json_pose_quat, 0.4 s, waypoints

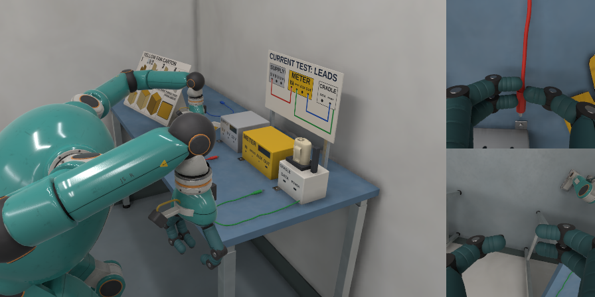R 267 -534 203, 0 0 -100, -43 90 0, 33, tips 0 -26 130, 12 24 131, -12 24 131. L 504 312 42, 0 0 -100, -14 99 0, 3, tips 0 12 128, 12 -6 130, -12 -9 130. Base. Camera 137 -1042 668, 30 85 -43, 94 -33 1
{"right": {"position": [0.267, -0.534, 0.203], "rotation": [0.001, 0.223, -0.975, -0.001], "gripper": 0.033, "thumb": [0.000, -0.026, 0.130], "index": [0.012, 0.024, 0.131], "middle": [-0.012, 0.024, 0.131]}, "left": {"position": [0.504, 0.312, 0.042], "rotation": [0.001, 0.068, -0.998, 0.000], "gripper": 0.003, "thumb": [0.000, 0.012, 0.128], "index": [0.012, -0.006, 0.130], "middle": [-0.012, -0.009, 0.130]}, "base": [0.000, 0.000, 0.000]}

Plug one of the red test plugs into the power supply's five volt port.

{"right": {"position": [0.267, -0.533, 0.203], "rotation": [0.002, 0.223, -0.975, -0.001], "index": [0.012, 0.025, 0.130], "middle": [-0.012, 0.025, 0.130]}, "left": {"position": [0.527, 0.308, 0.047], "gripper": 0.000, "thumb": [0.000, -0.006, 0.116], "index": [0.012, 0.009, 0.120], "middle": [-0.012, 0.007, 0.120]}}
